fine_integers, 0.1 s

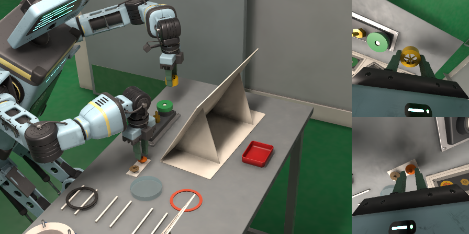R 553 -218 43, 0 -1 -100, 42 91 -1, 24. L 564 143 115, 0 0 -100, 4 100 0, 47. Base. Camera 1087 -1619 1205, -23 79 -57, 97 25 -4
55305,-21811,4343,6764,30652,-91,2354,56444,14276,11533,707,31406,31,4659,0,0,0

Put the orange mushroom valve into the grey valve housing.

55336,-21690,3310,6773,30640,-52,2354,56435,14212,11590,708,31402,28,3668,-3,-4,0
